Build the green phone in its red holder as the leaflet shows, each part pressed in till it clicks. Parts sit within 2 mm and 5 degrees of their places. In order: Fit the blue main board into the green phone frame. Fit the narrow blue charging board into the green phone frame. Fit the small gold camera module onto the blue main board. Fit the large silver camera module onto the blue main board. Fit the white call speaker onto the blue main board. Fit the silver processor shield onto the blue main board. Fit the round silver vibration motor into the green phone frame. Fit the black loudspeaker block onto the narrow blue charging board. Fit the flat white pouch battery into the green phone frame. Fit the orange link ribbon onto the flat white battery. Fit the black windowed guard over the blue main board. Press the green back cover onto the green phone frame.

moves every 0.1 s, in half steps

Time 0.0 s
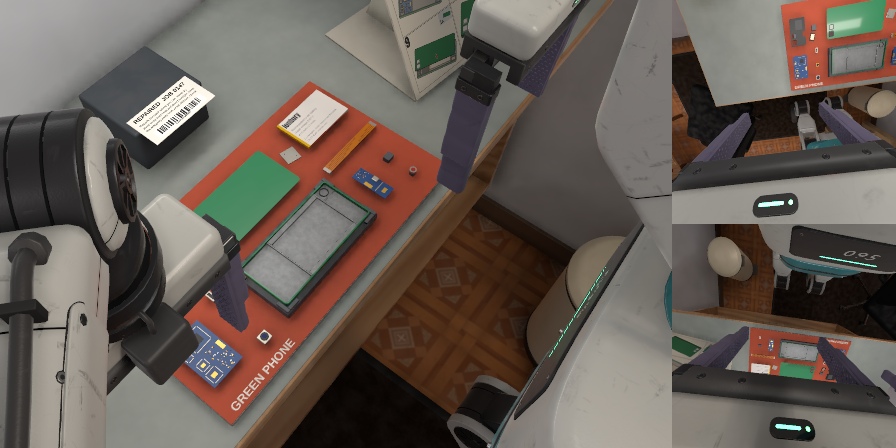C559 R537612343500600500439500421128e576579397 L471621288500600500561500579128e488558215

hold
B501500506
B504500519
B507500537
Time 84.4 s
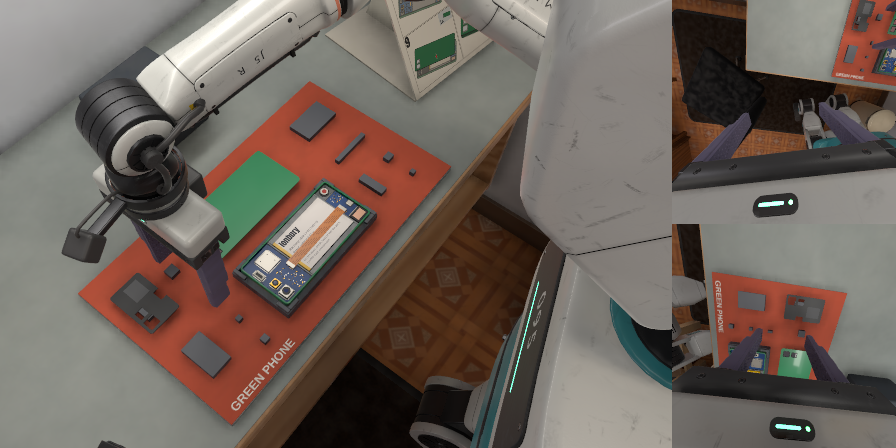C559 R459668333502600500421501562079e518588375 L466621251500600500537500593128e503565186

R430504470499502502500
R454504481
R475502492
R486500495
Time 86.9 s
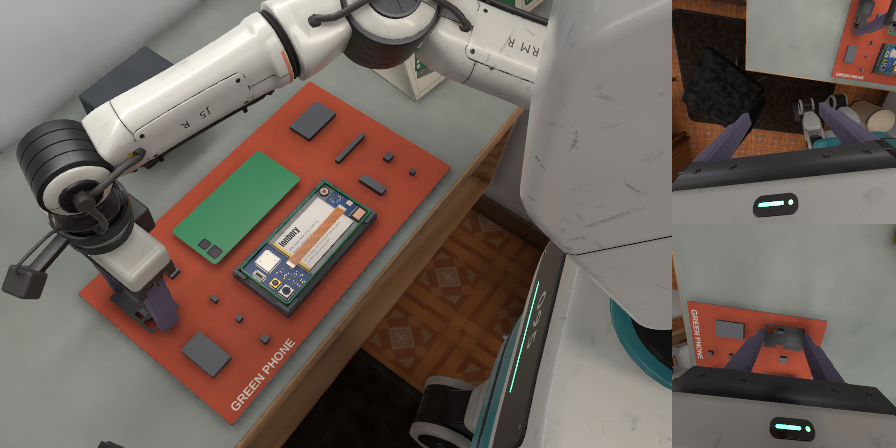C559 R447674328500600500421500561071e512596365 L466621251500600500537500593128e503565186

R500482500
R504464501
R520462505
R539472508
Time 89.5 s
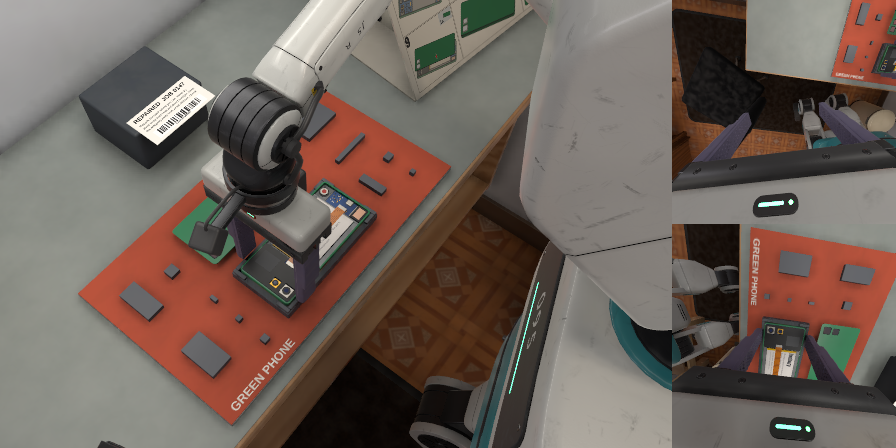C559 R485670337500600500421500561085e532582392 L466621251500600500537500593128e503565186

hold
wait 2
R500498500
R500496500500500500460
R500498500500500500460
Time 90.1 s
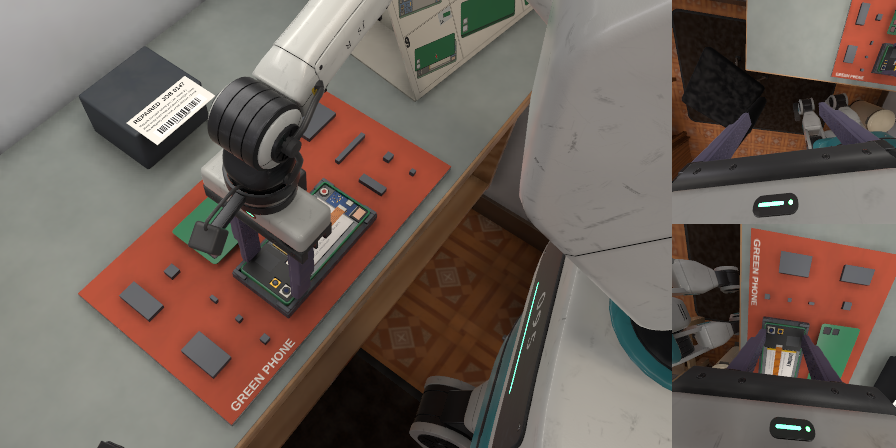C559 R485670337500600500421500561055e532582392 L466621251500600500537500593128e503565186

R500500500500500500460
R500500500500500500464
hold
hold
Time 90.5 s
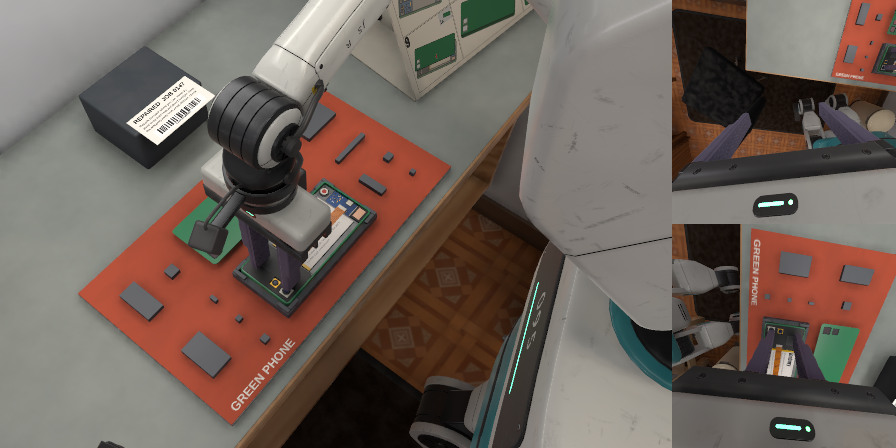C559 R485669337500600500421500561031e532582392 L466621251500600500537500593128e503565186

hold
hold
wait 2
R499500502
R495502514
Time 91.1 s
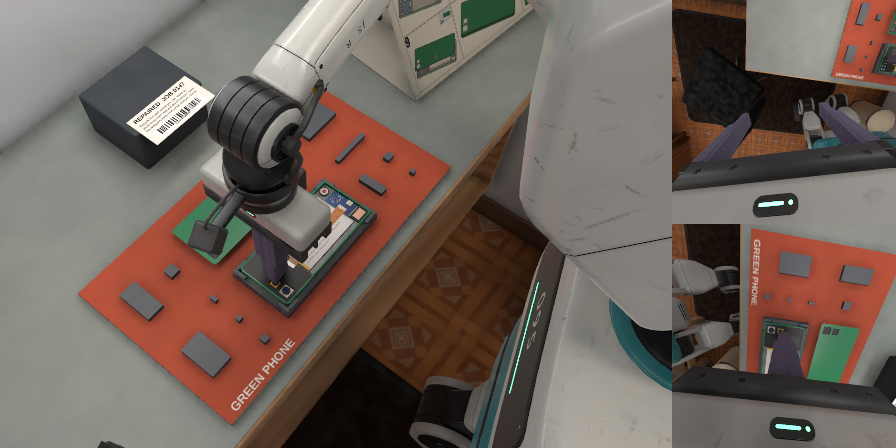C559 R485669337500600500421500561000e532582392 L466621251500600500537500593128e503565186

R494504524
R494508518
R498510507
hold
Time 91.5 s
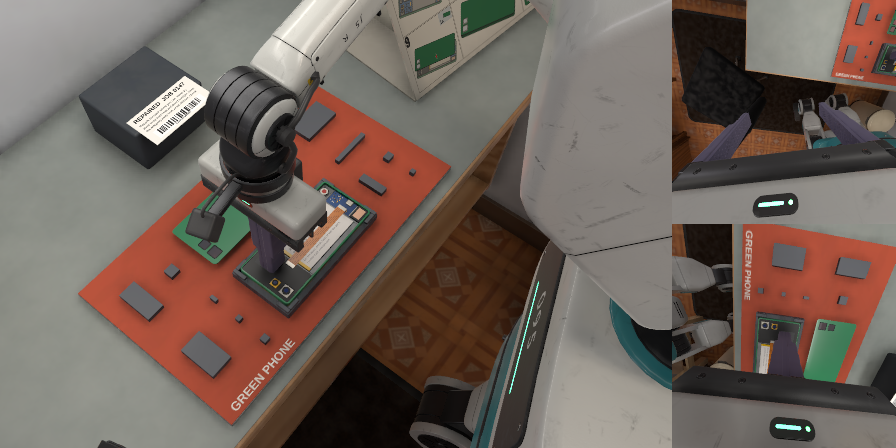C559 R484670340500600499421500561000e533583394 L466621251500600500537500593128e503565186

hold
hold
R500492500e503488495
R499480502
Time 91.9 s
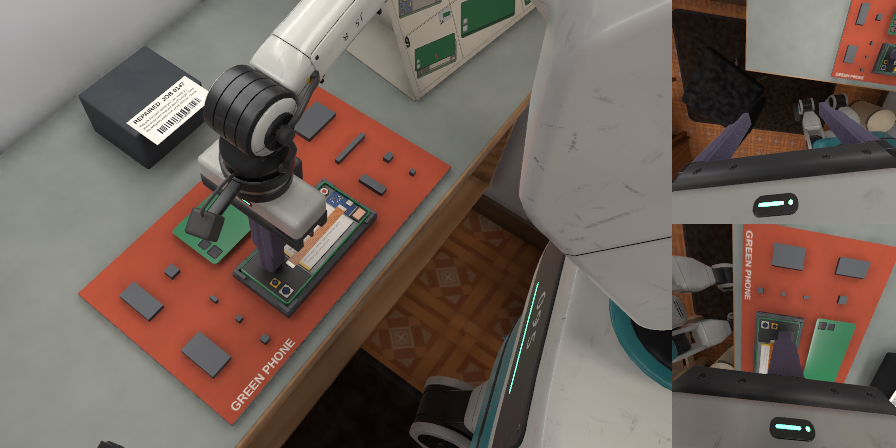C559 R484669340500600500421500561000e533582393 L466622251500600500537500593128e503565186

R493476512
R484482527500500500540
R473494548500500500540
R463504563500500500540
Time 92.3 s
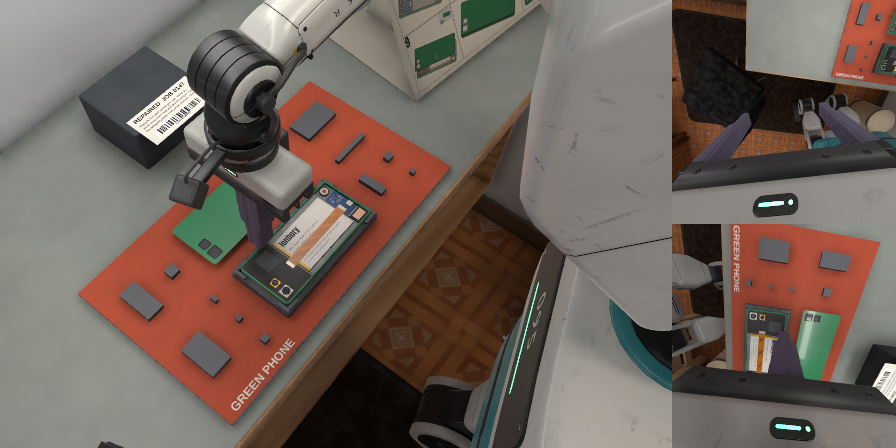C559 R479666348500600499421500561000e535582395 L466621251500600500537500593128e503565186

R461510572502500500540
R462510568502500500540
R473508548500500500540
R483504529500500502540
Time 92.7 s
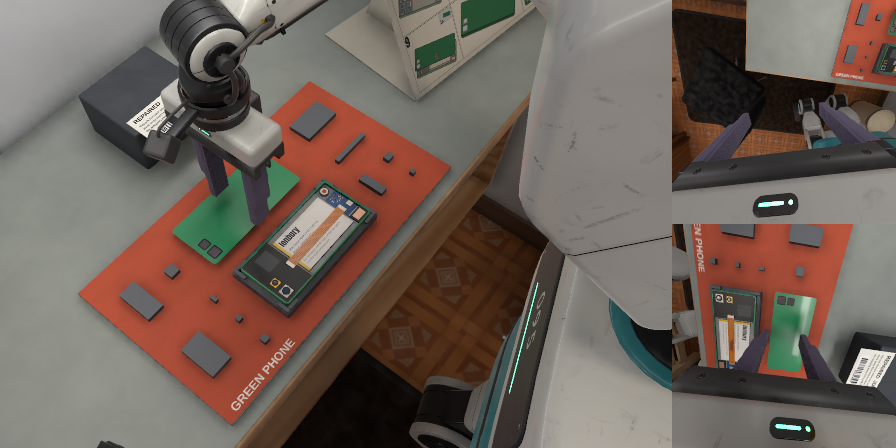C559 R472668360501600499421501561067e536587398 L466622251500600500537500593128e503565186

R490502517500500502527
R494500510
R497500505
hold
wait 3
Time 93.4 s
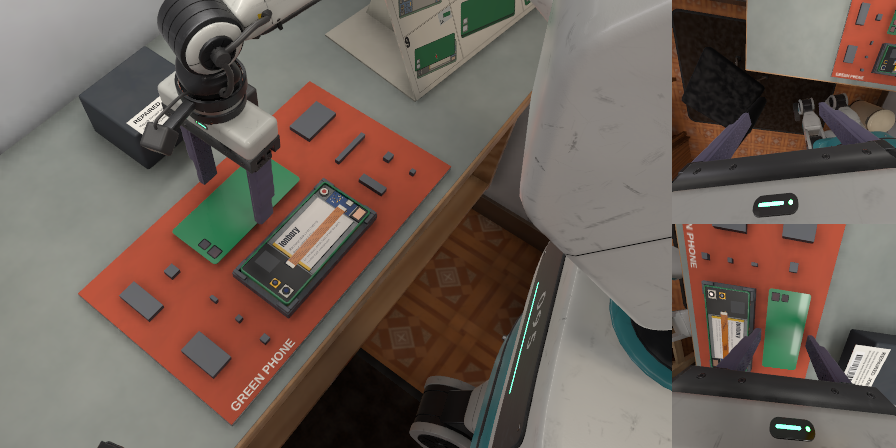C559 R471668362500600500421500561084e536587398 L466621251500600500537500593128e503565186

R500512500
R500522500
R500524502502500500500
R500518500
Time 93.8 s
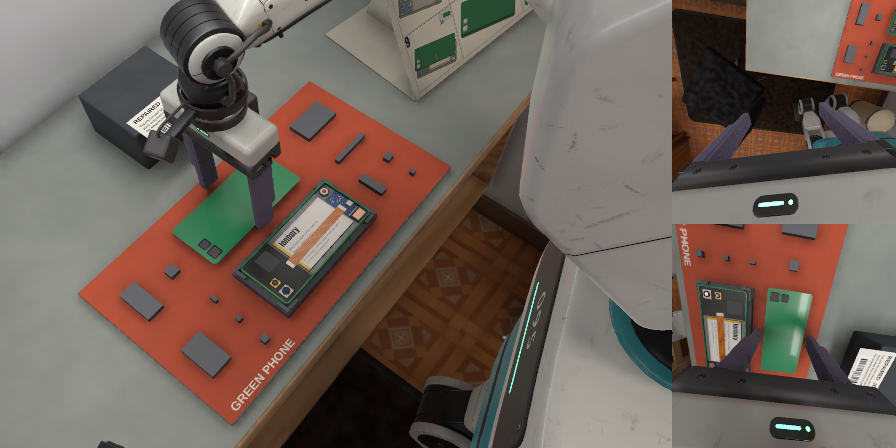C559 R471672362500600500421500561084e535589399 L466621251500600500537500593128e503565186

R500512500
hold
R500500500
R500500498500500500486
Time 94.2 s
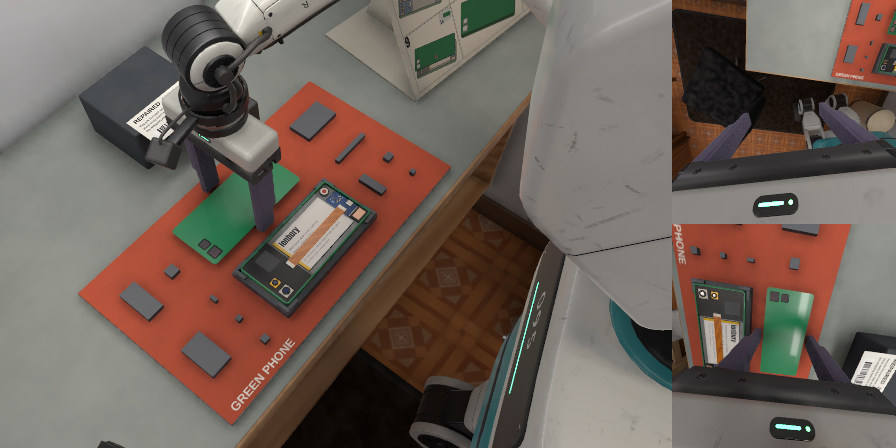C559 R471674362500600501421500561084e535589398 L466621251500600500537500593128e503565186

hold
R500500500
hold
hold
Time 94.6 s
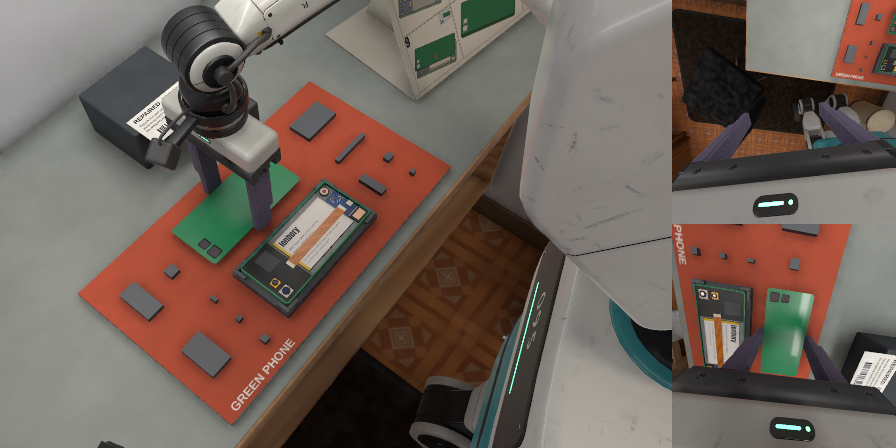C559 R471674362500600501421500561075e535589398 L466621251500600500537500593128e503565186

hold
hold
R500500500500500500493
R500500500500500500504
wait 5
R502476500
R507458496
R530464480498500500500e522472505
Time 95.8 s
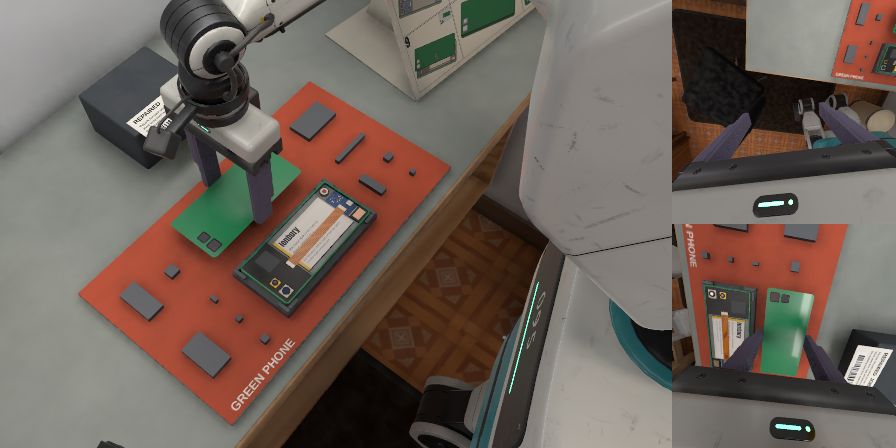C559 R473668361500600500421500561075e536587399 L466621251500600500537500593128e503565186

R555482465
R577496453
R585506447
R569510455
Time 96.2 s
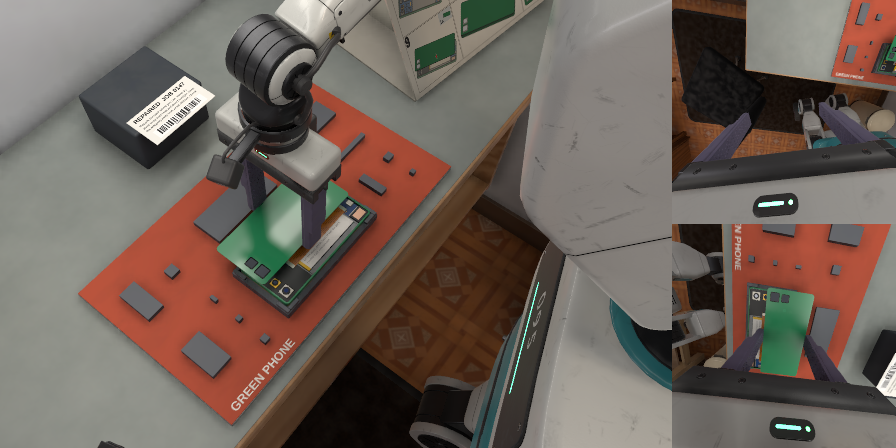C559 R489668351499600500421499561075e542583401 L466621251500600500537500593128e503565186

R546508470
R525504483
R513502493
R505500497
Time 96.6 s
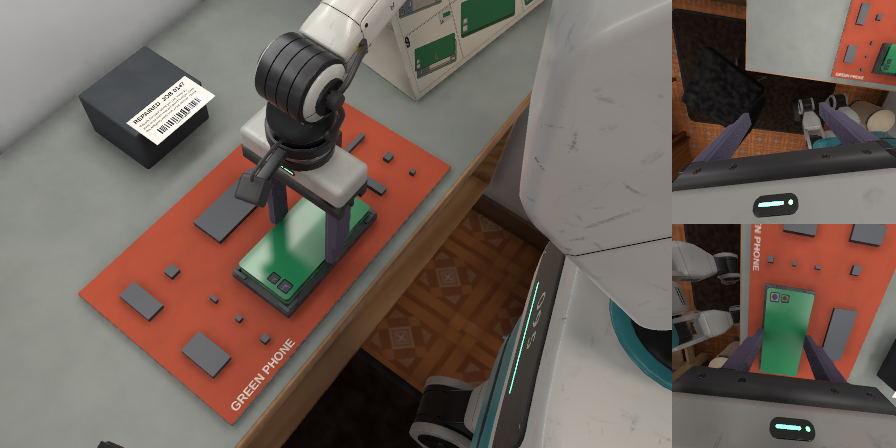C559 R494668348500600500421500561075e543582402 L466621251500600500537500593128e503565186

hold
hold
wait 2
R500506500
R498510500
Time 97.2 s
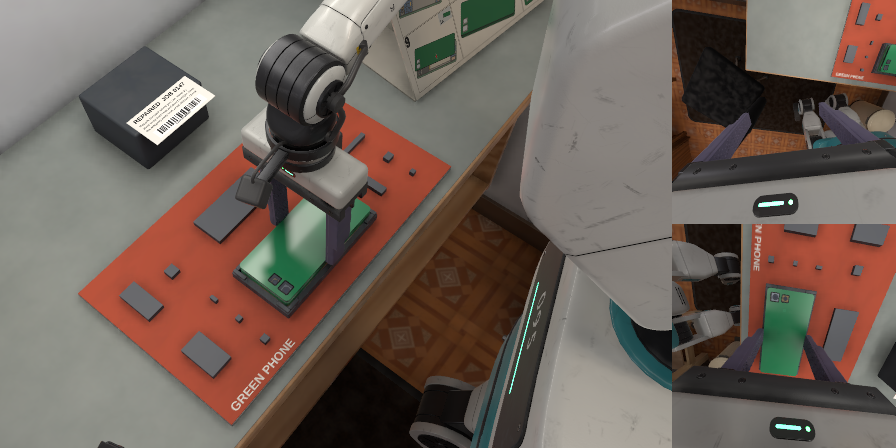C559 R494669348500600500421500561075e543582402 L466621251500600500537500593128e503565186

R498510500502498500500
R498504500502498500514
R500502500500500500506
R500500500
